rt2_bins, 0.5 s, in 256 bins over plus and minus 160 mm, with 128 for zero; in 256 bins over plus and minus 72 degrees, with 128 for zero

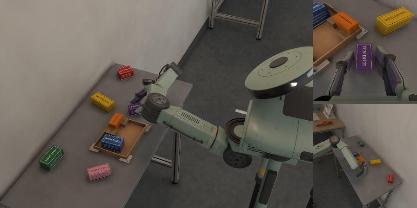R 747 -257 43, 60 46 -66, 61 -79 0, 50. Camera 203 1093 1404, 23 -70 -68, -95 -31 0

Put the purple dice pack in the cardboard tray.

0 128 128 128 128 128 128 178
